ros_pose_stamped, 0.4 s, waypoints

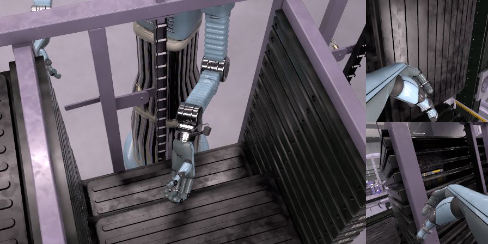R 476 -166 1282, 14 83 -54, 97 -2 23, 39, tips 16 61 127, 25 117 127, 6 117 127, -11 118 122, -27 121 106. L 583 346 1182, 97 -10 21, -24 -40 89, 42, tips 16 -60 128, 25 -118 127, 6 -118 127, -11 -119 122, -27 -122 106. Camera 1161 646 2614, -48 -23 -85, -48 88 3
right_pose: {position: {x: 0.4756, y: -0.1656, z: 1.2818}, orientation: {x: -0.586, y: -0.651, z: -0.407, w: 0.259}}
right_gripper: {position: 0.0390}
right_thumb: {thumb_x: 0.0163, thumb_y: 0.0615, thumb_z: 0.1271}
right_index: {index_x: 0.0248, index_y: 0.1168, index_z: 0.1274}
right_middle: {middle_x: 0.0064, middle_y: 0.1171, middle_z: 0.1273}
right_ring: {ring_x: -0.0113, ring_y: 0.1185, ring_z: 0.1224}
right_little: {little_x: -0.0272, little_y: 0.1206, little_z: 0.1061}
left_pose: {position: {x: 0.5827, y: 0.3465, z: 1.1816}, orientation: {x: 0.545, y: 0.310, z: 0.634, w: 0.452}}
left_gripper: {position: 0.0420}
left_thumb: {thumb_x: 0.0161, thumb_y: -0.0598, thumb_z: 0.1277}
left_index: {index_x: 0.0248, index_y: -0.1182, index_z: 0.1272}
left_middle: {middle_x: 0.0064, middle_y: -0.1185, middle_z: 0.1271}
left_ring: {ring_x: -0.0112, ring_y: -0.1195, ring_z: 0.1224}
left_little: {little_x: -0.0275, little_y: -0.1221, little_z: 0.1061}

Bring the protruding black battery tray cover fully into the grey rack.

right_pose: {position: {x: 0.4626, y: -0.1410, z: 1.2388}, orientation: {x: -0.456, y: -0.810, z: -0.329, w: 0.165}}
right_gripper: {position: 0.0392}
right_thumb: {thumb_x: 0.0162, thumb_y: 0.0612, thumb_z: 0.1268}
right_index: {index_x: 0.0248, index_y: 0.1170, index_z: 0.1274}
right_middle: {middle_x: 0.0064, middle_y: 0.1169, middle_z: 0.1273}
right_ring: {ring_x: -0.0113, ring_y: 0.1183, ring_z: 0.1224}
right_little: {little_x: -0.0272, little_y: 0.1204, little_z: 0.1061}
left_pose: {position: {x: 0.4447, y: 0.3430, z: 1.0913}, orientation: {x: 0.522, y: 0.409, z: 0.586, w: 0.466}}
left_gripper: {position: 0.0422}
left_thumb: {thumb_x: 0.0161, thumb_y: -0.0595, thumb_z: 0.1277}
left_index: {index_x: 0.0248, index_y: -0.1186, index_z: 0.1278}
left_middle: {middle_x: 0.0064, middle_y: -0.1183, middle_z: 0.1277}
left_ring: {ring_x: -0.0112, ring_y: -0.1193, ring_z: 0.1224}
left_little: {little_x: -0.0275, little_y: -0.1219, little_z: 0.1061}
